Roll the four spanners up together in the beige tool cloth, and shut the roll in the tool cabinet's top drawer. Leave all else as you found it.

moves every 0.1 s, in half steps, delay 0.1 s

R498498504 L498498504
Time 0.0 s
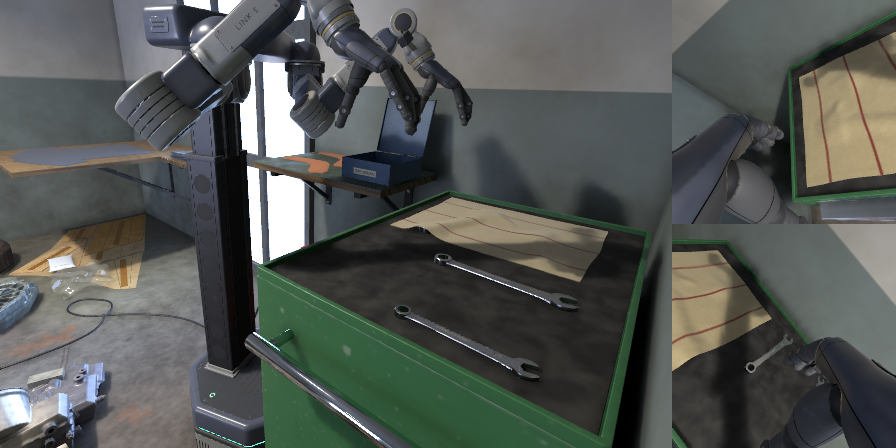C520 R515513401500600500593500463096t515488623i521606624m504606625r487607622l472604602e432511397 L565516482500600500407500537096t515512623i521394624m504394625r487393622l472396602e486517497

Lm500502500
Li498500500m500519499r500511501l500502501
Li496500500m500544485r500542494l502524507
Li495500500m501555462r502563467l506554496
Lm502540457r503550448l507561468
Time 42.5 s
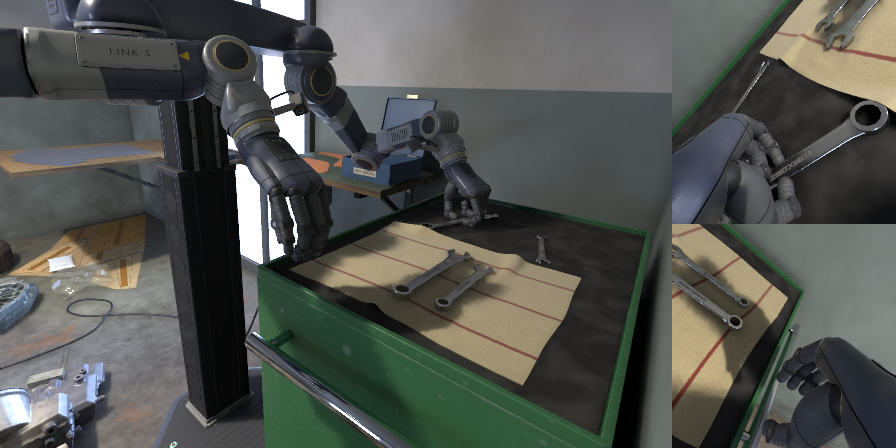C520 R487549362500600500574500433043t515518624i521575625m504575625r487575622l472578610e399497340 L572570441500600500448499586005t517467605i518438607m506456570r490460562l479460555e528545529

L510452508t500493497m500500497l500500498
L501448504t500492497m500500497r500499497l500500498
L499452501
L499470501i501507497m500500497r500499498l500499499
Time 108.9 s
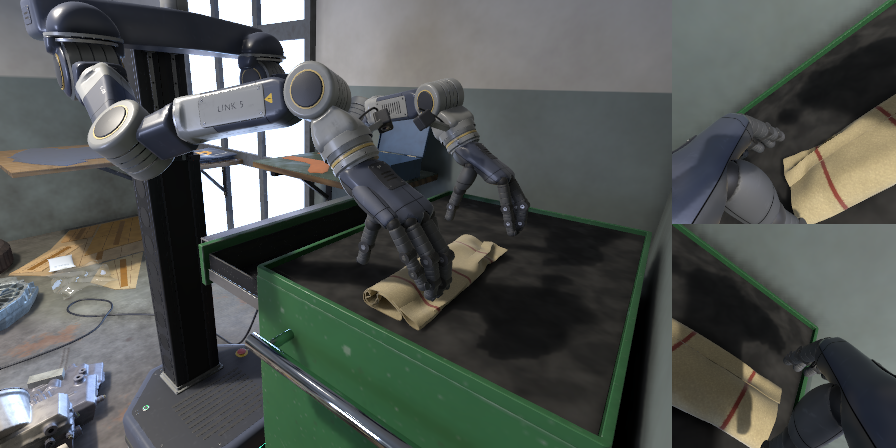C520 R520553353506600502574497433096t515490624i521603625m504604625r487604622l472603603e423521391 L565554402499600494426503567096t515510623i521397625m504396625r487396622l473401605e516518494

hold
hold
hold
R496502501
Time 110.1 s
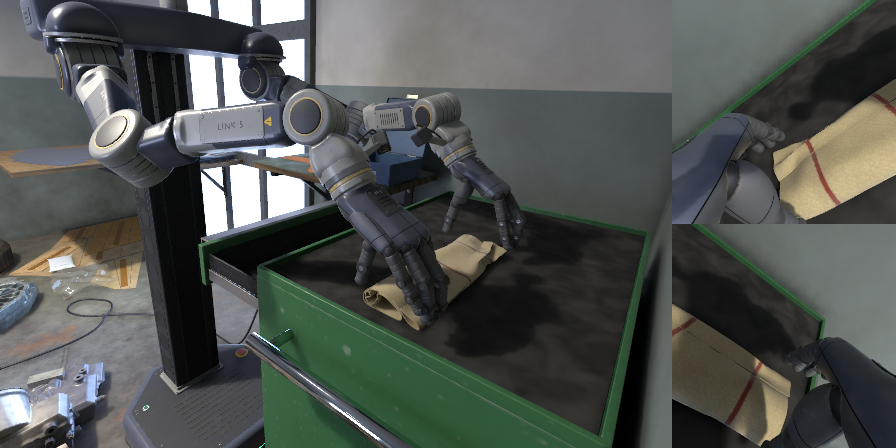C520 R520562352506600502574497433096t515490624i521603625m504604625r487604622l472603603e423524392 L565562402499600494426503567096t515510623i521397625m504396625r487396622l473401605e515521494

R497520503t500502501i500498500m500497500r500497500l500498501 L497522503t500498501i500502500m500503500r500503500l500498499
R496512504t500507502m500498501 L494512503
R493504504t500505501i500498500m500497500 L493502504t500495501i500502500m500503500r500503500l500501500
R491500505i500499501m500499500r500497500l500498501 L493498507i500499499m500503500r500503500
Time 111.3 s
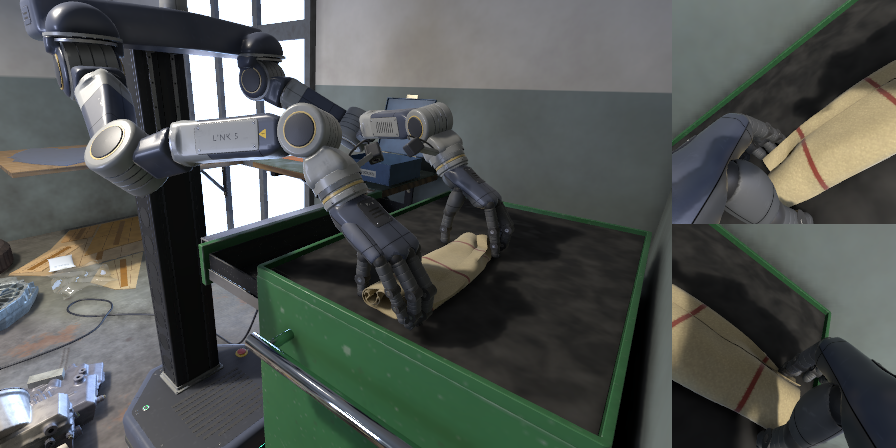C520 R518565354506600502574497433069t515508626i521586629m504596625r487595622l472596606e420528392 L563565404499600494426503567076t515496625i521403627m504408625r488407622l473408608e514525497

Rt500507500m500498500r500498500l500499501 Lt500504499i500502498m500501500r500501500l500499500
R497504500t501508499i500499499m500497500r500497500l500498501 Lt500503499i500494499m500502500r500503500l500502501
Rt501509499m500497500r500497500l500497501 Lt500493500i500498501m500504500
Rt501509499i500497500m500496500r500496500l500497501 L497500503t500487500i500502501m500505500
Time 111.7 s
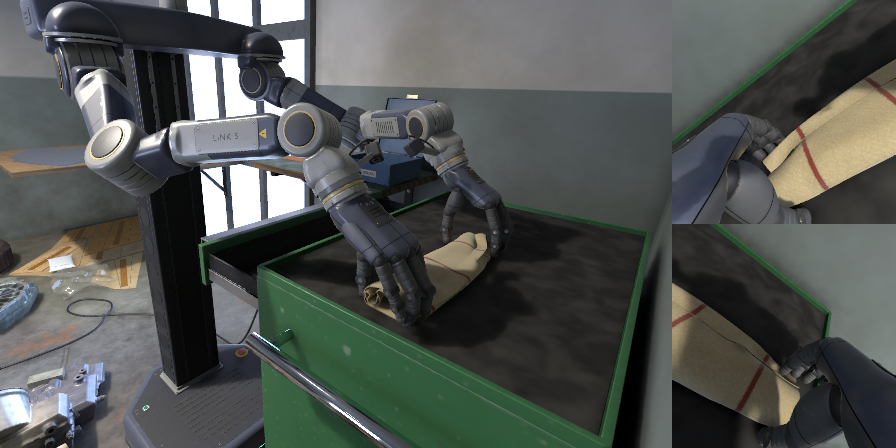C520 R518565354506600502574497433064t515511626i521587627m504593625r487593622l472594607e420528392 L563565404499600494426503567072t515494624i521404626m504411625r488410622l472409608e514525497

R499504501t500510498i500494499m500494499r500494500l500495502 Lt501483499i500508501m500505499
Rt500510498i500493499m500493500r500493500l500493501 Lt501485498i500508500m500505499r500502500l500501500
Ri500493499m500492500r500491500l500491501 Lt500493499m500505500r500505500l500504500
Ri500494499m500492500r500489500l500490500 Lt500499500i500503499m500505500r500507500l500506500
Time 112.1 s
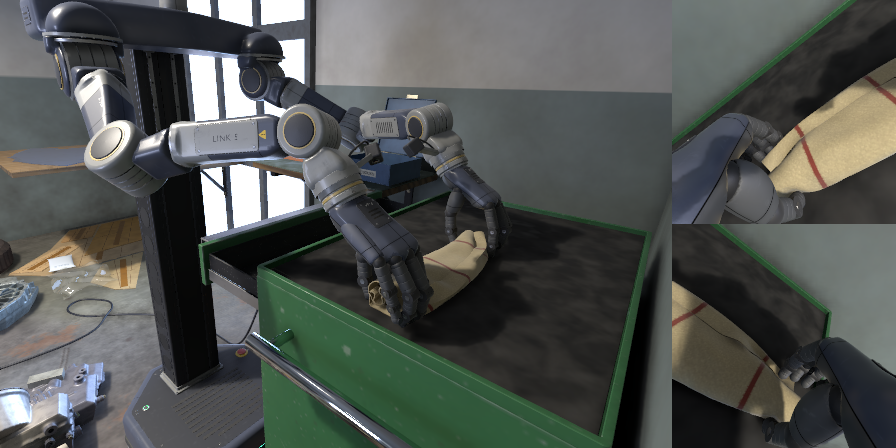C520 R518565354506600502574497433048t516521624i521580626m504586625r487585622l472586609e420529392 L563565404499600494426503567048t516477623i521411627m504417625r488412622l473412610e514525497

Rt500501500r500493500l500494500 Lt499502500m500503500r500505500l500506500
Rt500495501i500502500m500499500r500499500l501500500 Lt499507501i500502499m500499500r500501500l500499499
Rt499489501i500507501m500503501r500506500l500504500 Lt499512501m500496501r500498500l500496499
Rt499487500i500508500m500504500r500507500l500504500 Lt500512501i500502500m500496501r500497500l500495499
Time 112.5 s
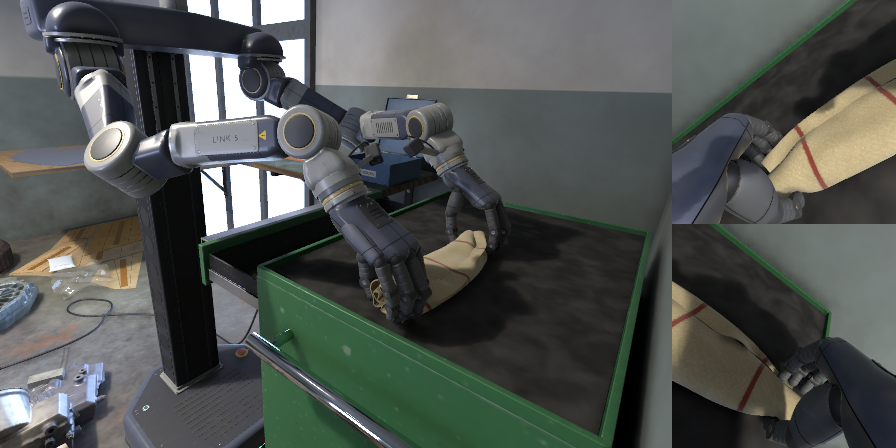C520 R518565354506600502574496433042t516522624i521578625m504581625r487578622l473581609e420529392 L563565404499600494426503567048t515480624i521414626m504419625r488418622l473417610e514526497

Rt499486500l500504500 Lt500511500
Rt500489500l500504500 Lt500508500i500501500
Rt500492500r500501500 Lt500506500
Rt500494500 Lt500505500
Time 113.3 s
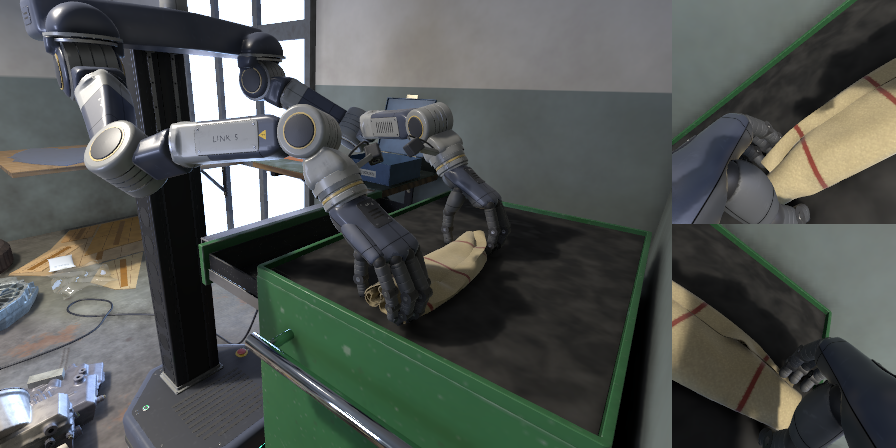C520 R518565354506600502574497433056t515512624i521582625m504583625r487580622l473581609e420529392 L563565404499600494426503567056t515488624i521417626m504418625r488420622l473419609e514525497

Rt500497500i500501500m500499500r500502500l500503500 Lt500503500i501500500m499500500r500497500l500497500
Rt499488501 Lt499511501i500497500
Rt499487501i500505500 Lt499514501
Rt499491501 Lt499510500m500499500
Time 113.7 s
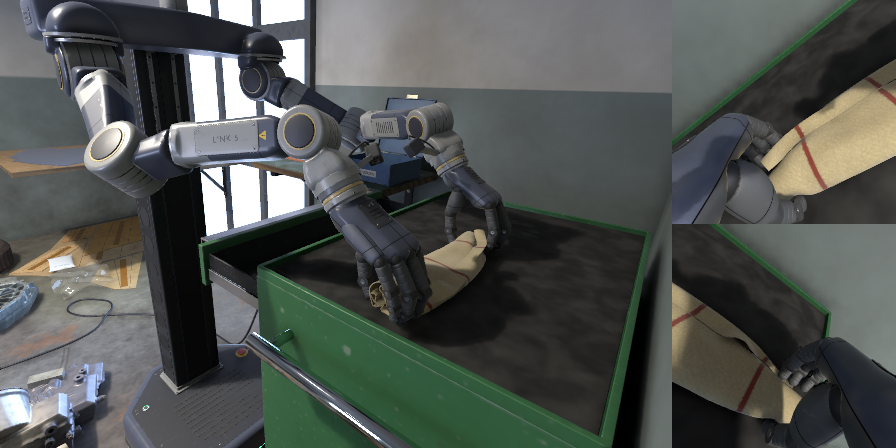C520 R518565354506600502574496433049t515517624i521580625m504581625r487581622l473584609e420529392 L563565404499600494426503567051t515485624i521419625m504419625r488418622l473417609e514525497

Rt500493500
hold
Rt500503500i500498500r500495500l500494500 Lt500497500i500501500r500506500l500505500
Rt501511499i500495500m500498500 Lt501490500i500504500m500502500
Rt501518498i500492500m500496500 Lt501483499i500507500m500503500
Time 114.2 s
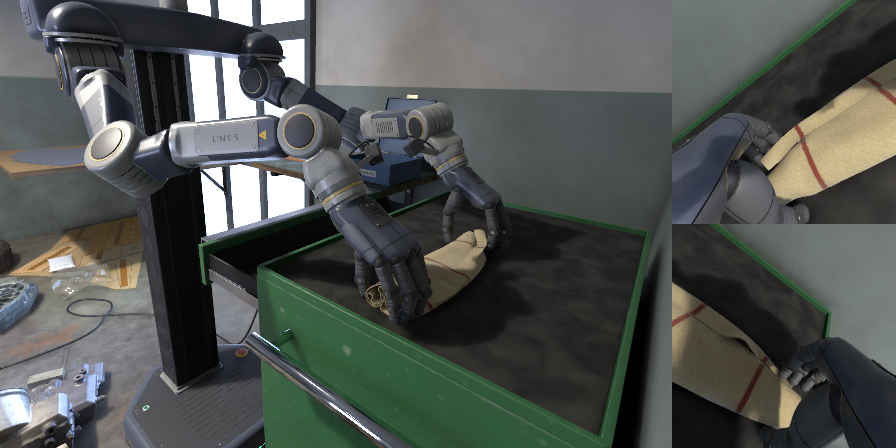C520 R518565354506600502574497433055t515512624i521581625m504581625r487581622l473583609e420529392 L563565404499600494426503567057t515490624i521419625m504418625r488419622l473418609e514525497

Rt501519497i500492499m500495499r500498500 Lt501481498i500509499m501505500l500502500
Rt500511499i500494500m500495500r500496500l500496500 Lt499503500i500499500m500502500r500497500l500498500
Rt500502500m500496500r500494500l500495500 Lt499510501r500497500
Rt500497501r500494500l500494500 Lt499513501
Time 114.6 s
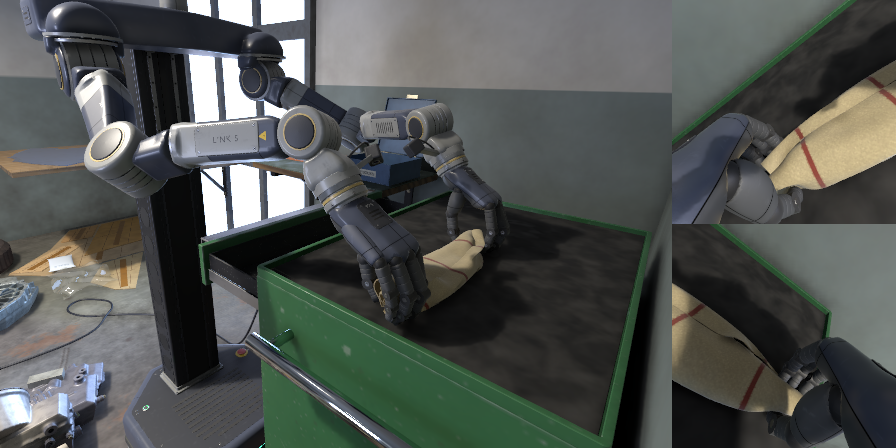C520 R518566354506600502574496433029t516531622i521572625m504577624r487576622l473577609e420529392 L563566404499600494426503567035t516474623i521426625m504422625r488423622l473421609e514526497

Rm500497500r500495500l500495500 Lt500509501
Rt499497501 Lt500502500r500503500l500503500
Rt499496501i500501500m500499501r500501500l499500500 Lt500492500i500503500m500501500r500506500l500506500
Rt499493501i500503500m500502501r500505500l499505500 Lt501484498i500507499m500503500l500505500
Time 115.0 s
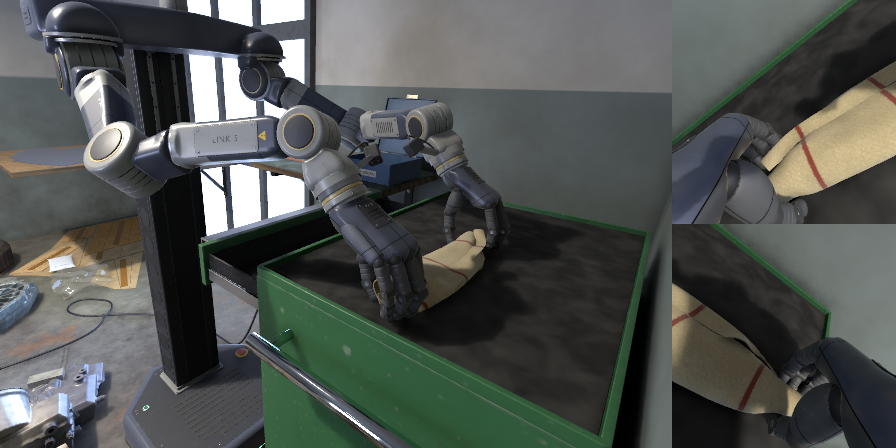C520 R518565354506600501574496433030t516528623i521571625m504573624r487569622l473571609e420529392 L563565404499600494426503567049t515486624i521421625m504422625r488421622l473420609e514525497

Rt500491501i500504500m500503501r500507500l500507500 Lt501480497i500509499m500504500
Rt500492501l500506500 Li500508499m500505499r500503500l500502500
Rt500492501r500503500 Lt500495500m500504500r500504500l500504500
Rm499502500 Lt500501501i500502500m500503500r500505500l500505500
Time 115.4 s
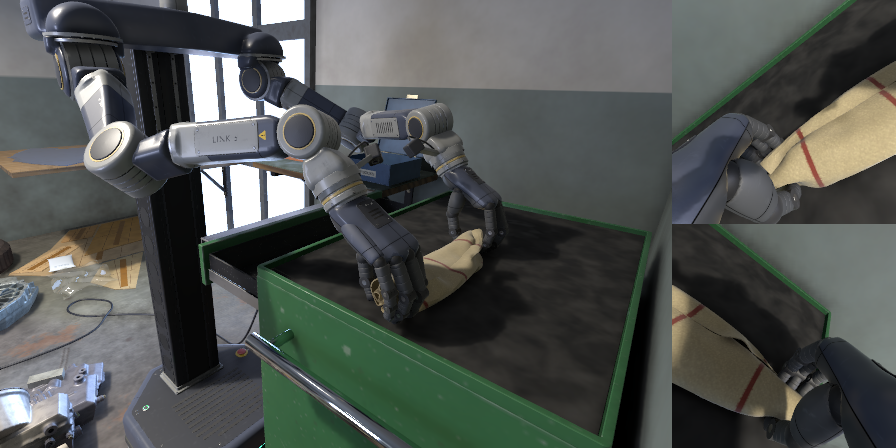C520 R518565354506600501574496433038t515522624i521575625m504575625r487575622l473577609e420529392 L563566404499600494426503567025t516468622i521429625m504426625r488427622l473425609e514526497

Rt500494500 Lt499503501r500504500l500505500
Rt500498500r500497500l500497500 Lm500502500r500503500
Rt500506500i500497500m500498500r500494500l500494500 Lt499504501i500499501m500500501r500501500l500501500
Rt501514498i500494499m501496499 Lt500507501i500498500m500499500r500496500l500496500
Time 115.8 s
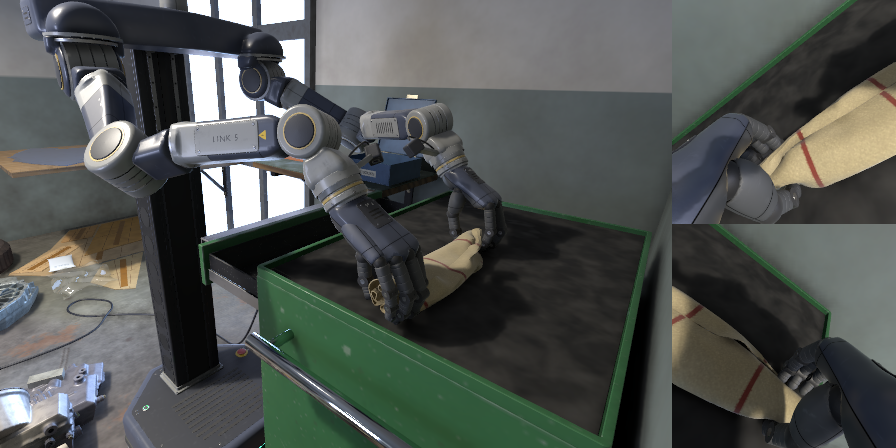C520 R518565354506600502574497433043t515518624i521575625m504576625r487576622l472578609e420529392 L563566404499600494426503567025t515470623i521431625m504429625r488432622l472431609e514526497

Rt501519496i500492498m501495499 Lt500509501i500497500m500498500r500494500l500494500
Rt501515497i500493499m500495499r500498500l500498500 Li500497500m500498500l500494500
Rt500504499i500497500m500497500r500497500l500497500 Lr500497500
Ri500498501m500497501r500496500l500496500 Lt500500501i500502500m500502500r500502500l500502500
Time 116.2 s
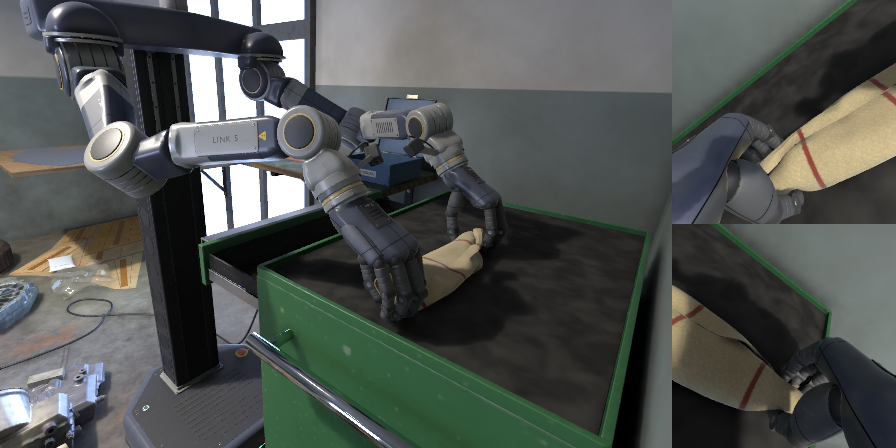C520 R518566354506600502574497433020t516535621i521568624m504571624r487570622l472572609e420529392 L563565404499600494426503567034t515477624i521428625m504428625r488428622l472426609e514526497

Rt499498501r500496500l500496500 Lt500494500i500502500m500501500r500505500l500505500
Rt499497501i500500501 Lt501488498i500505499m500503499l500505500
Rt499497502r500498500l500498500 Lt501483496i500507499m500504499r500504500l500504500
Rt500499501i500499500m500498500r500498500l500498500 Li500507499m500505499r500503500l500503500
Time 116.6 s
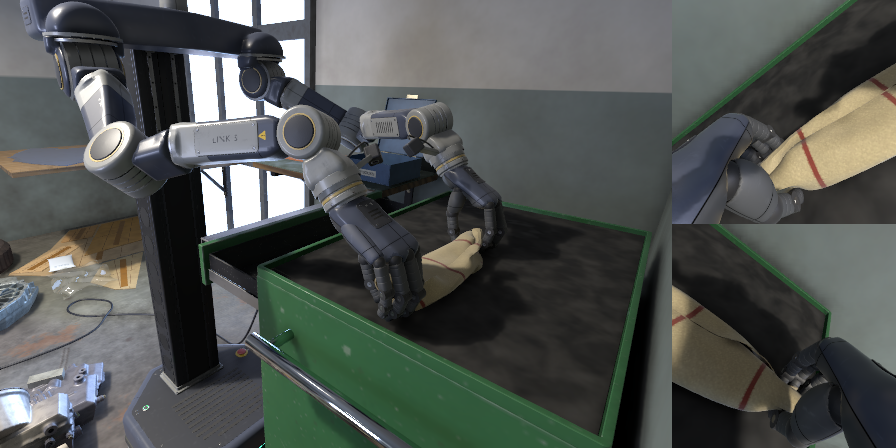C520 R518565354506600501574496433020t516533622i521567625m504569625r487566622l472568609e420529392 L563565404499600494426503567028t516472624i521430625m504429625r488431622l472429609e514526497

Rt500501500r500498500l500498500 Lt500491497i500506499r500503500l500503500
Rt500503499i500498499m500498500r500498500l500498500 Lt500494498i500505499m500504500r500503500l500503500
Rt501509498i500495499m500497500 Lt500495499i500505499r500503500l500503500
Rt501512496i500493498m500496499 Lt500495499i500505499m500503500
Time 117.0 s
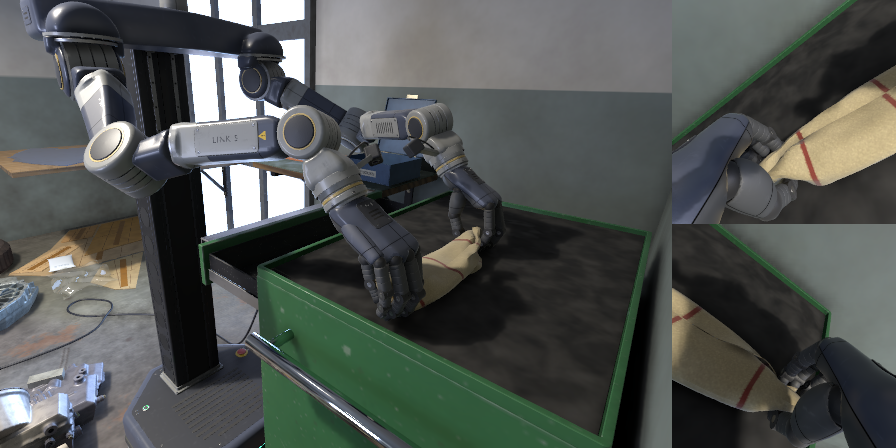C520 R518565354506600501574496433019t515533623i521565625m504567624r487563622l472565609e420529392 L563566404499600494426503567011t516461621i521436624m504434624r488435622l472433609e514526497

Rr500499500l500499500 Lt500495499i500505499m500503499r500502500l501502500
Rt500508498i500495499m500497500r500498500l500498500 Lt500494498i500505499r500502500l501502500
Rt500505499 Li499506499m500503499r500502500l500502500
Rm500498500 Lt500494498l500502500
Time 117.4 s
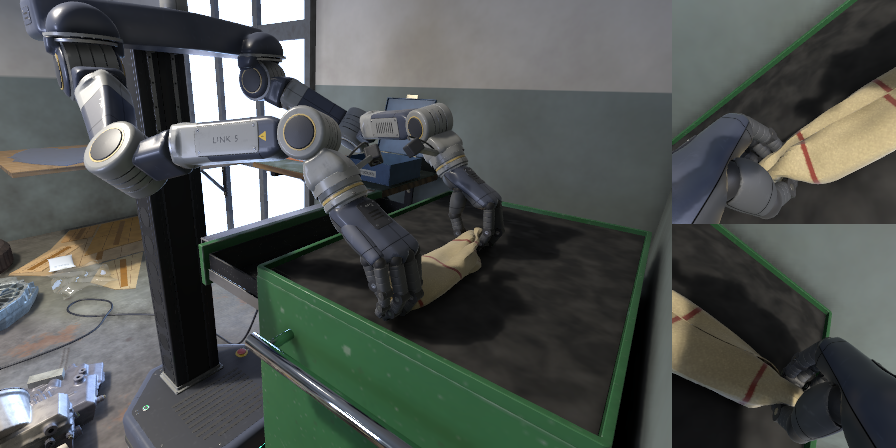C520 R518566354506600502574496433006t516542621i521562624m504563624r487561622l473563609e420529392 L563565404499600494426503567008t516459621i521437624m504436624r488438622l473436609e514526497

Rt501506498i500494498m500497499r500498500l500498500 Lr500501500
R497498500 L499496501t500493498m501503500r500501500l500501500e501492499
R497488500m500498500 L499486501i500506499r500501500l500501500e503488500
R497476503l500499500 L499476501r500501500e503488497
R497468503r500499500 L497472503t500493498i500507498m500503499r500502500l500502500e504484496
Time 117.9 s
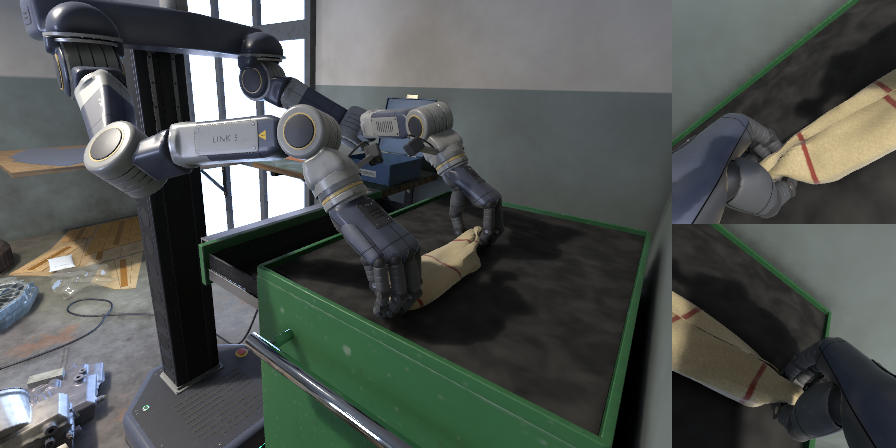C520 R518565354506600502574497433004t516542621i521561624m504560624r487559622l473561609e420529392 L563564404499600494426503567006t516459621i520438625m504438625r488440622l472438609e515524498

R497464503t500506498i499493499m500499500 L497464503t500492498m500504499e503484494
R497454503l500499500 L497452503t500492497i500508498r500502500e505478493
R496448501t500507498m500498500r500499500 L497448503t500491497l500501500
R497446500i500492498r500498500l500498500e509468492 L499446501m500504499r500501500l500501500
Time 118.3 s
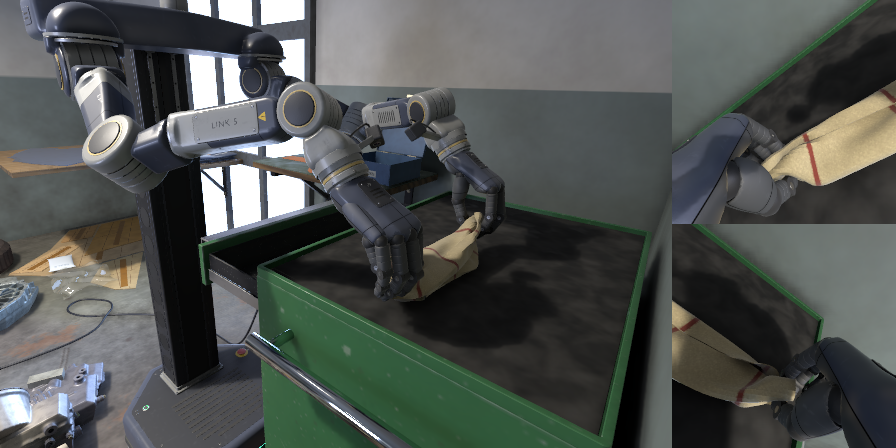C520 R518558354506600502574497433003t516542621i521561625m504560624r487558622l473561609e420526391 L563557404499600494426503567006t516459622i521438625m504438625r488442622l472440609e516521498

R497454503t501508497m500498499e506470492 L497454503t500490497r500501500
R496474501m500497499l500498500e506484497 L497474503i500508497l500501500
Ri500491497r500499500 Li499509497m500505498r500501500l500501500
R499498501 Lt501489496r500502500l500502500
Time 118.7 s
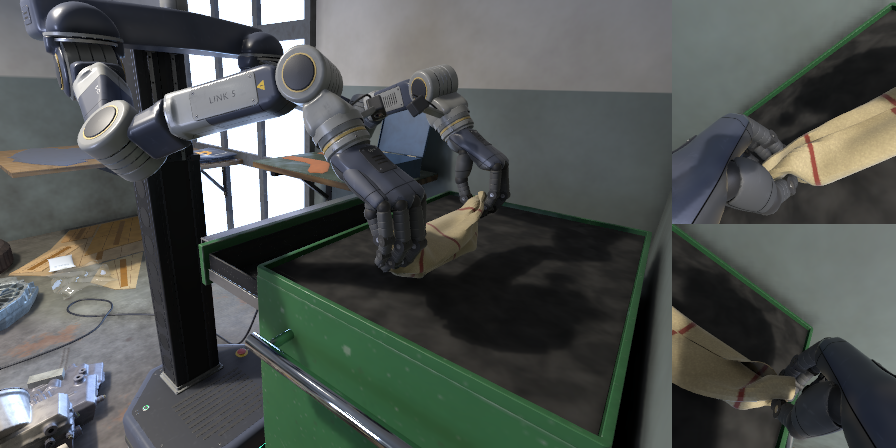C520 R518549354506600502574497433002t516543621i521561625m504559624r488556622l473558609e421521389 L563549404499600494426503567005t516459623i521439625m504439625r488443622l472441609e517517497

hold
Rt500509497 Li500509497
R494494514 L495494513
R490492536r500499500 L491492538497500500500
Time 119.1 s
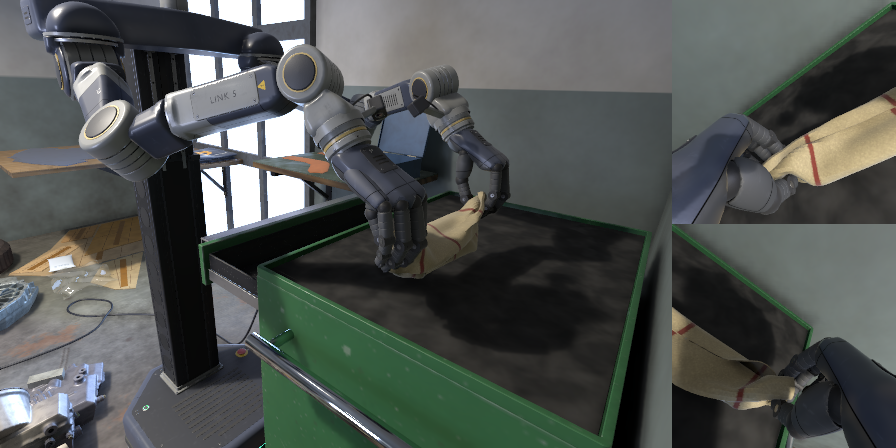C520 R518549354506600502574497433002t517543622i521560625m504558624r488556622l473558609e421521389 L563549404499600494426503567005t516459623i521439625m504439625r488445622l472443609e517517497

R486490556l500499500 L487490557
R484488566 L486490567
R483488567m500497500 L484490569
R484490566 L484490569
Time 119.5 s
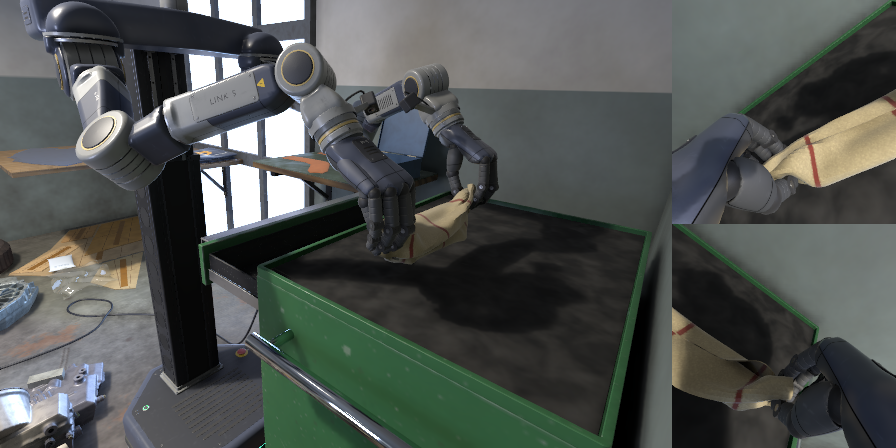C520 R516548365506600501574496433002t517543622i521561625m504558624r488555622l473557609e419525390 L561547414500600493426504567005t517459623i521439625m504439625r488445622l472443609e519522507

R481490566i499490497m500497499 L481490566e502516555
R474492564t500510497r500499500e494512503 L477492564500502500500e499516555
R467492562l500499500e490514501 L466494564e493520552
R456492562t500510496e484520504 L455494563e489524550
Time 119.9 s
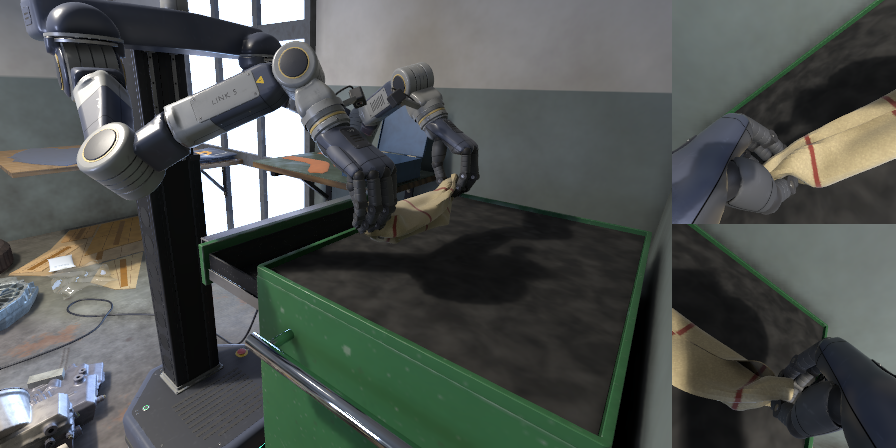C520 R512546379506600501574496433002t517543622i521561626m504557624r488555622l473557609e417530391 L557546428500600493426505567005t517459623i521439625m504439625r488445622l472443609e519527520

R445496561t500510496i499489497m500497499r500499500e480524502 L445494561501500501500e486524548
R438498557500502500500 L439496558e484524545
R438498554i499489496 L437498555e481526542
R438498554t500511496i500488496m500496499l500499500 L437498555e478526541
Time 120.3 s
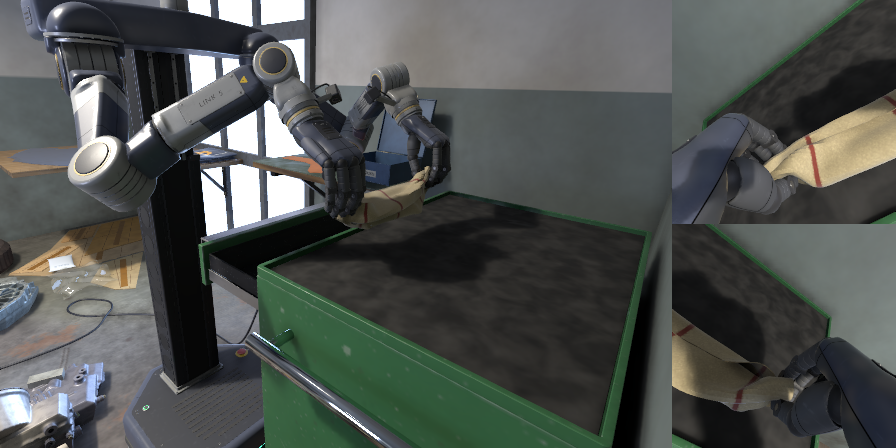C520 R501545393507600501573496432001t516543622i521561626m504557625r488554622l473556609e413535391 L547545442500600493426505567005t517459623i521439625m504439625r488445622l472443609e515533532

R438498554 L438500557e477524540
R438498554 L438500557e476522539
R438498554r500499500 L437500555e473522536
R435500554t500512495m500496498 L438500554e470524535
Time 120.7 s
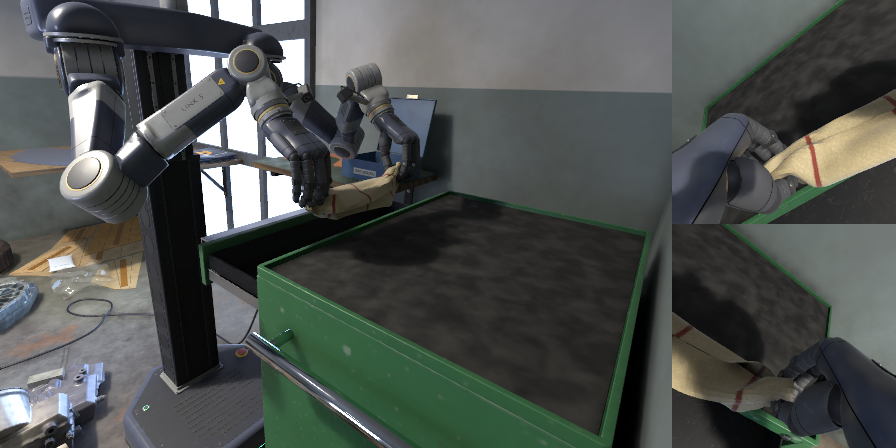C520 R488545405507600501573495432001t516543623i522560626m504557625r488553622l473555609e408541393 L533546454500600493426505567005t517459623i521439625m504439625r488445622l472443609e510539542

R437510552l499499500 L440508552e463528537
R444522548 L442524550e452536536
R453538543 L450540543e440544535
R463552531 L465552532e431546531
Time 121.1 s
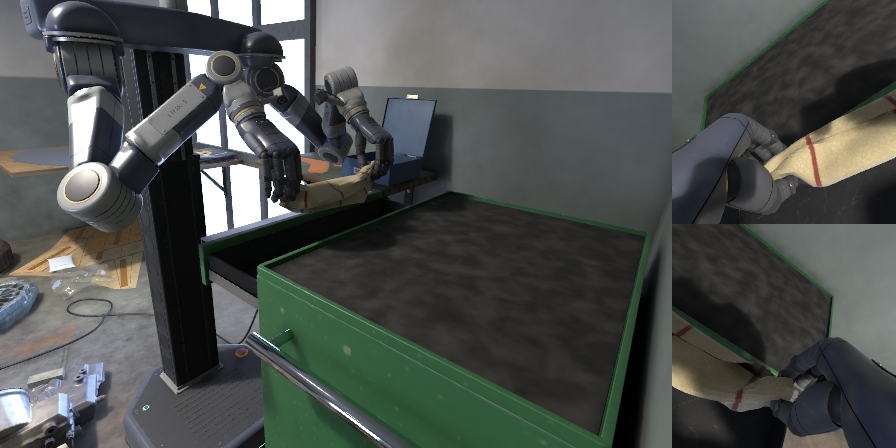C520 R475548416507600501573496432001t517543623i522560626m504556625r488552622l472554609e404546396 L521549466500600493426505567005t517459623i521439625m504439625r488445622l472443609e500546550

R475560520 L476560522e427544523
R485566511 L487564509e427538518
R493568504 L491566502e431532514
R497570500 L496568501e437526511
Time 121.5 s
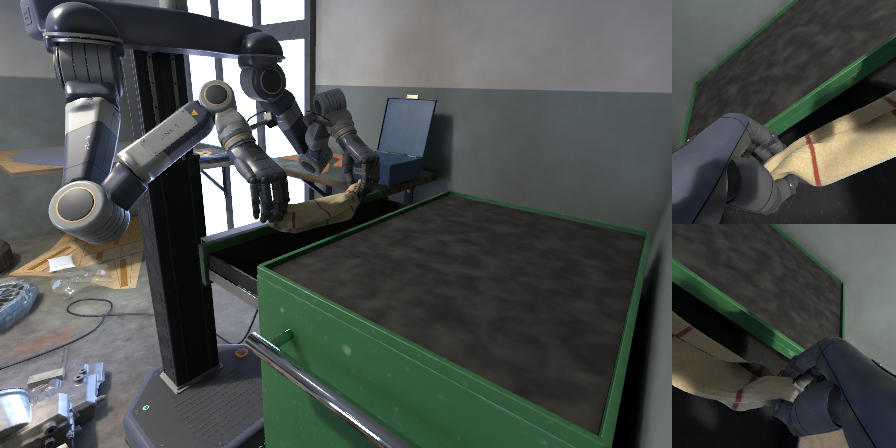C520 R470561421506600501573496432001t517543623i522560626m504556625r488552622l472554609e394555401 L515562471499600493426504567005t517459623i521439625m504439625r488445622l472443609e484555556

R499568499 L497568500e446518512
R499564499 L500564500e457510512
R500554497 L501554499
R503542497 L504542496e490498509
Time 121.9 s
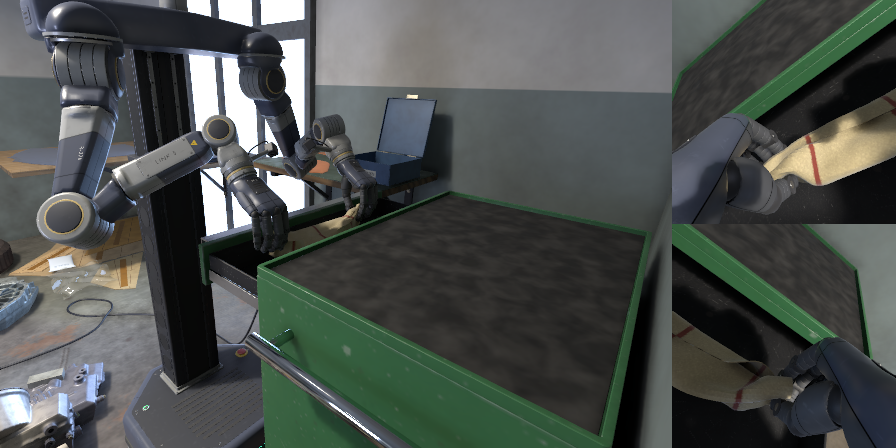C520 R470577421506600501573496432001t517543623i522560626m504556625r488552622l472554609e383561408 L515577470499600493426504568005t517459623i521439625m504439625r488445622l472443609e471560559

R505534493 L505534493e511488515
R506530492 L506530495e518486514
R505528493 L506528495e512492508
R504526496 L503524494e510494505
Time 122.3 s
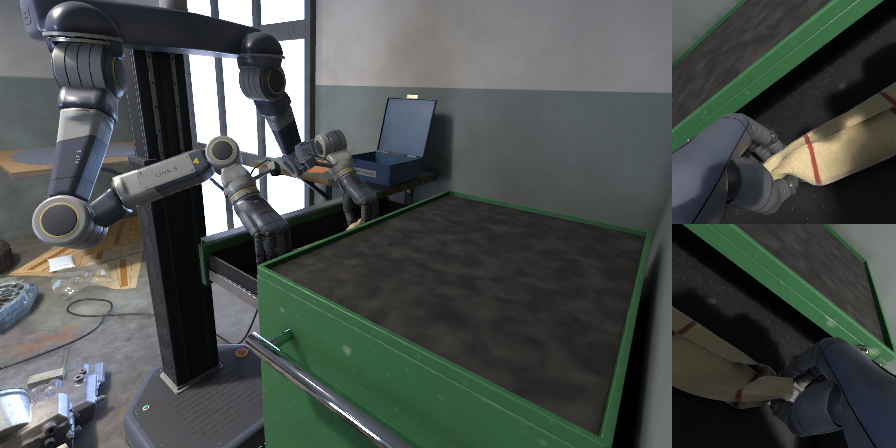C520 R471586420506600501573496432001t517543623i522560626m504556625r488552622l472554609e379563410 L517586469499600493426504567005t517459623i521439625m504439625r488445622l472443609e472558562

R502520496 L502518496e508494503
L501510499
R499502501
hold
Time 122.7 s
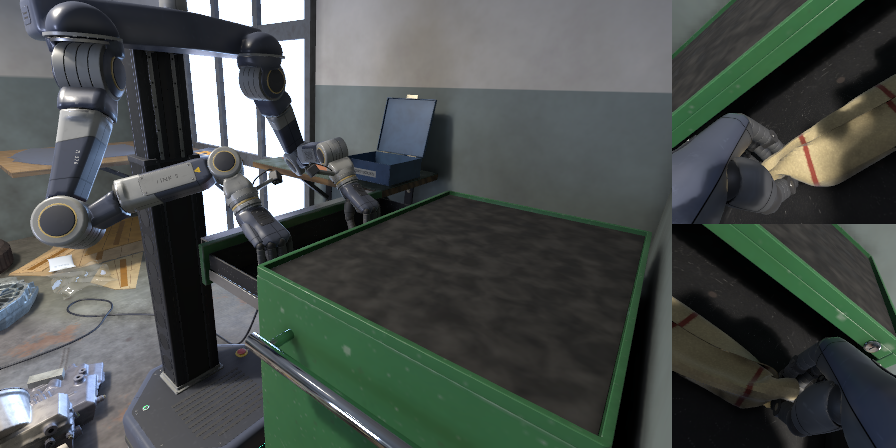C520 R472590419506600501573496432000t517543623i522560626m504556625r488552622l472554609e378563411 L518590468499600493426504568005t517459623i521439625m504439625r488445622l472443609e473557562

hold
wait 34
Rt500510496i499490496m501498499r500501500l500501500 Lt500491496i499508498m500504499r500499500l500499500
Rt499499499i499497498m500504500r500508500l499507501 Lt499501499i500502499m500499500r499493500l500494500
Rt499486501i499506499m500511500r500514500l500515500 Lt499513501i500494500m500493500r500492500l498488500
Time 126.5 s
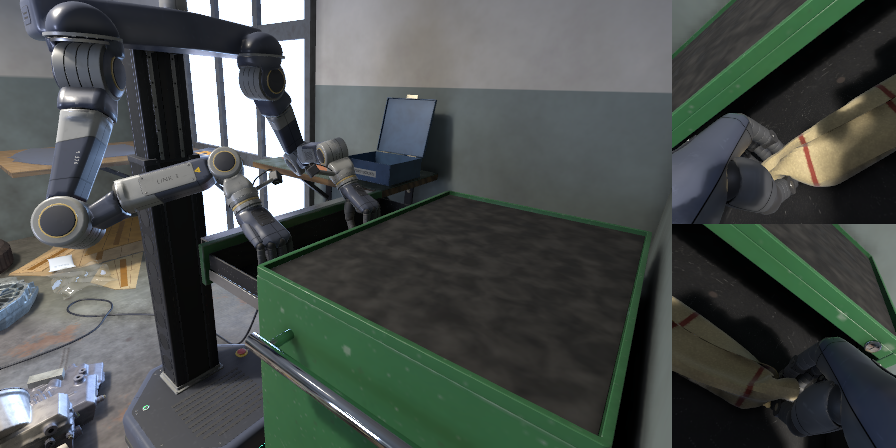C520 R472590419506600501573496432001t516543623i522560626m504557625r488553622l472555609e378563411 L518590468499600493426504567005t516459623i521439625m504439625r488444622l472442609e473557562

Rt499481502i499510500m500513501r500516500l501512500 Lt499517502i500491500m500491500r500488500l500489500
Rt499481502i500511500r500511500l501510499 Lt499516501i500490500m500492500r500490500l500491500
Rt500491501i500505500l500506499 Lt499508500i500495500l502495500
Lt500502500i500499500m500499500l501497500
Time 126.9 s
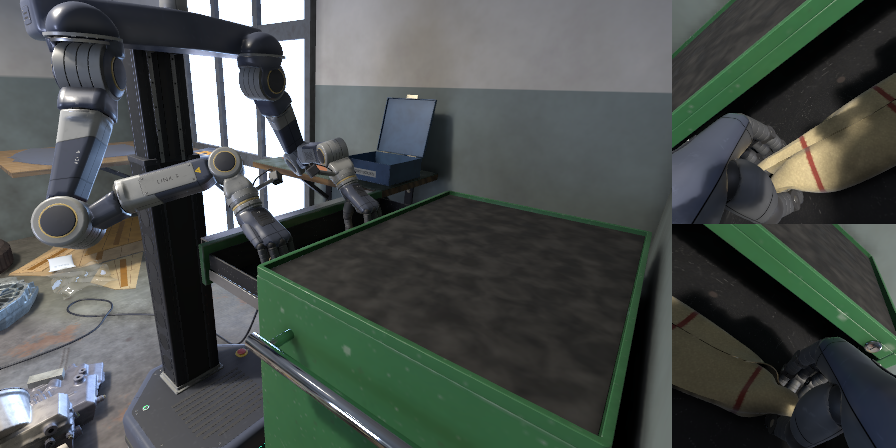C520 R472590419506600501573496432032t515523624i521570625m504569625r487570622l473570609e378563411 L518590468499600493426504567031t515476624i521430625m504430625r487431622l472429609e473557562

Rt500501500l500502500
R493496495 L503496506
R482488484 L511488517
R477476478 L516474523
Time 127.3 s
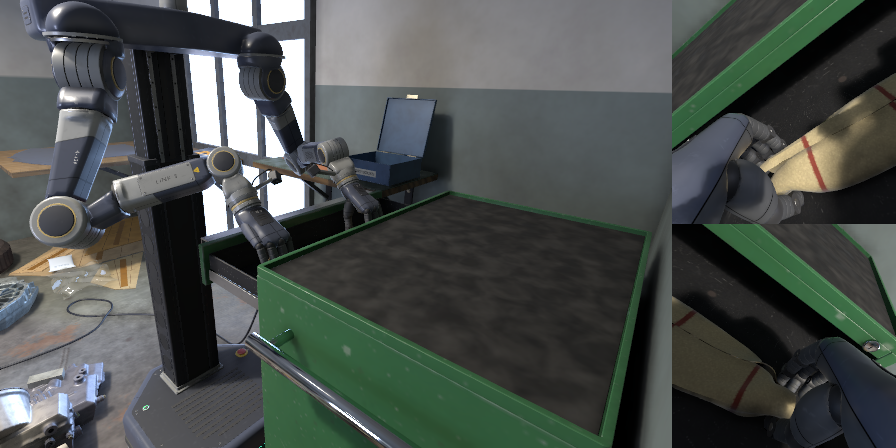C520 R471590418506600501573496432032t515523624i521570625m504570626r487571622l473573609e378563411 L518590469499600493426504567032t515477624i521430625m504430625r487429622l473427609e473557563

R481462482 L513458520
R485442489 L506438513503500500500
R489420497e534482466 L501418510
R484410509e546476461 L501404504500500500500
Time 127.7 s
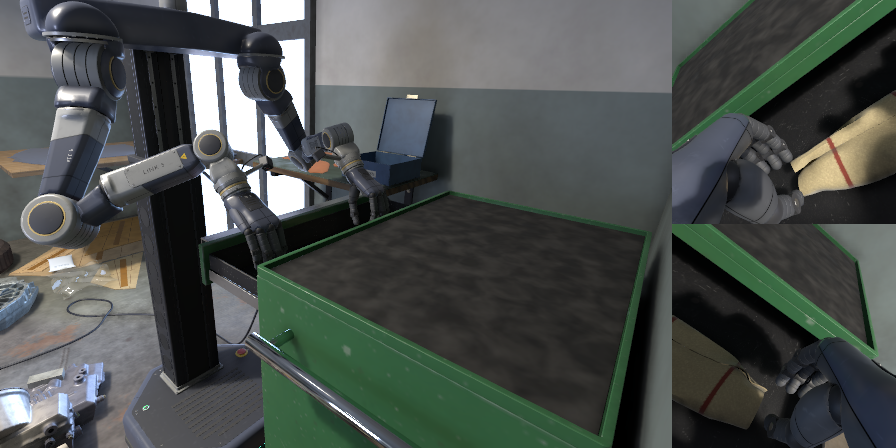C520 R468579415507600501573496432032t515523624i521570625m504570626r487571622l473573609e376562409 L521579473499600494426503567032t515477624i521430625m504430625r487429622l473427609e477554565

R472414528e545480472 L506400500
R457434548500500503500e540488488 L512400495e582452483
R443464565500500506500e531500504 L516402488e589442476
R443486565e521506514 L516420485
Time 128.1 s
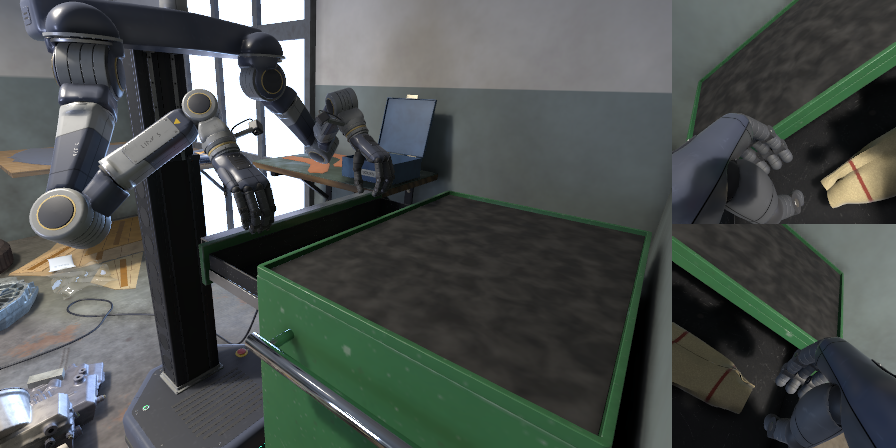C520 R461563422506600501573497432032t515523624i521570625m504570626r487571622l473573609e385558403 L523557472499600494426504567032t515477624i521430625m504430625r487429622l473427609e491546562

R459496550500500503500e515500502 L510450488
R474498537500498503500e531452445 L506474495
R476498530e550396398 L504482496
R473500524500500503500e561376404 L506482495
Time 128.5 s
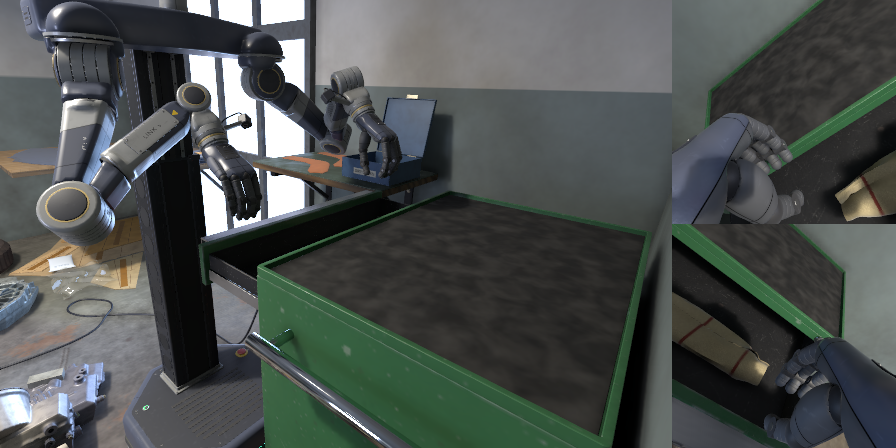C520 R453561433504600501574497433032t515523624i521570625m504570626r487571622l473573609e390554399 L526547470499600494426504567032t515477624i521430625m504430625r487429622l473427609e503538558

R472502526e561396442 L503480494
R467502541501500504500e584392467 L500486497
R455502557500500506500e621370493 L499494501
R452508563e633378527
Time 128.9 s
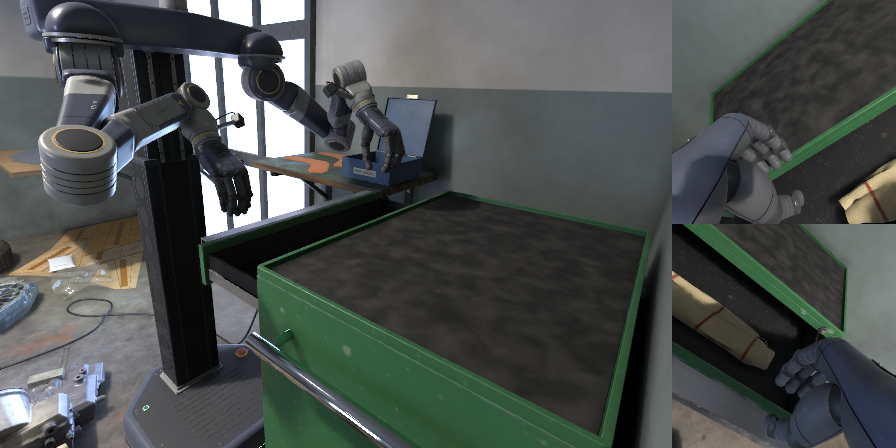C520 R446562440502600500574499433032t515523624i521570625m504570626r487571622l473573609e406530384 L527544469499600494426503567032t515477624i521430625m504430625r487429622l473427609e505535557

R459524562500500503500e615426558
R470540560e593468572
R482556549e570484568
R494562538e551488559
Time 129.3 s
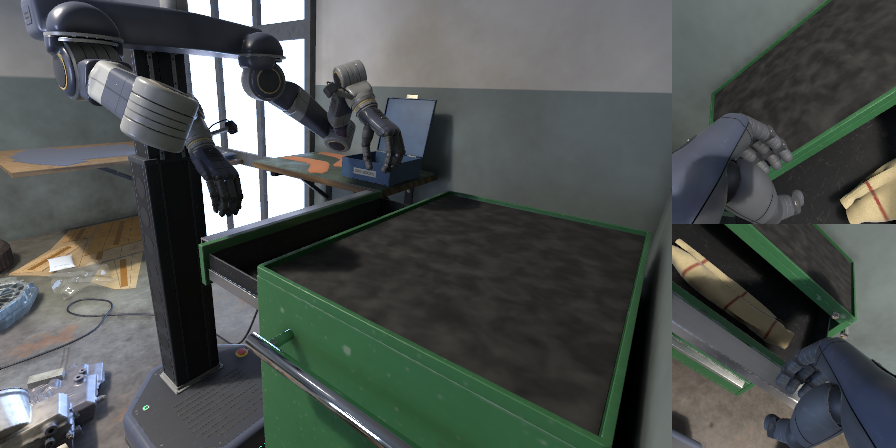C520 R439568454501600500574499433032t515523624i521570625m504570626r487571622l473573609e432512396 L527544469499600494426504567032t515477624i521430625m504430625r487429622l473427609e505535557

R497556530e536496548
R499544523e520508533
R498522513
hold
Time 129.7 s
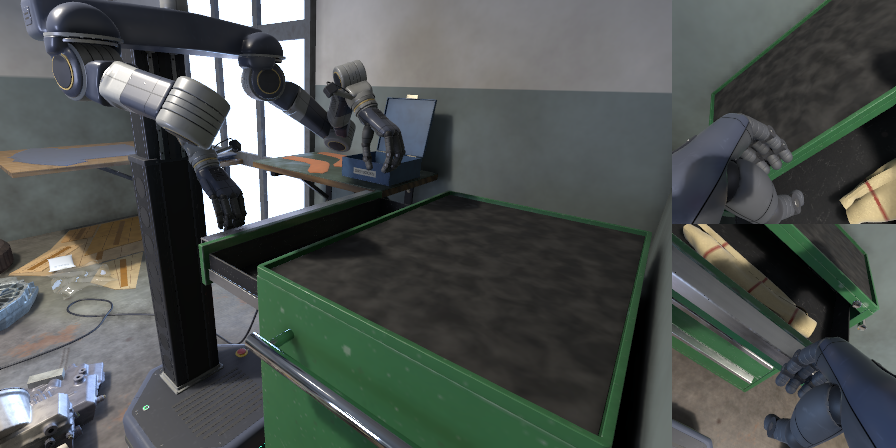C520 R439580459501600500574499433032t515523624i521570625m504570626r487571622l473573609e441512407 L527544469499600494426504567032t515477624i521430625m504430625r487429622l473427609e505535557

R497500500
hold
R503500494
R519498482496500496500
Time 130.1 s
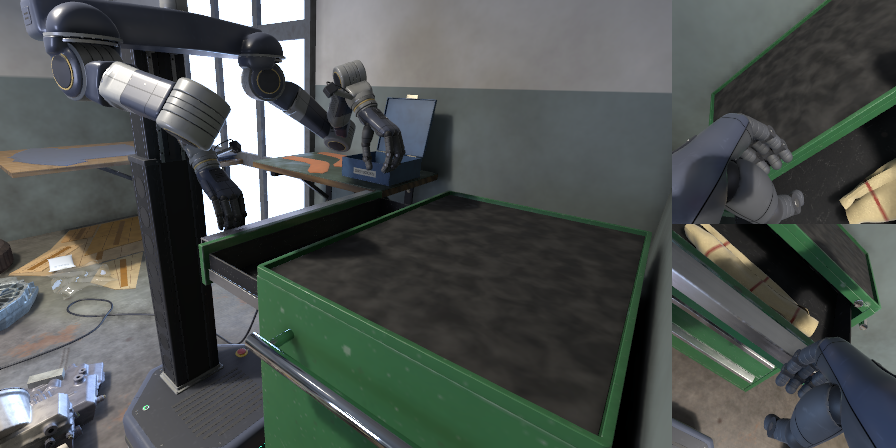C520 R439580459501600500574500433032t515523624i521570625m504570626r487571622l473573609e441513407 L527544469499600494426504567032t515477624i521430625m504430625r487429622l473427609e505535557

R537498466492502491500
R552500453488502487500m500506501e491462473
R559500443487500485500m500509501r500501500e490454474
R564498442487500485500m500510501e489454473
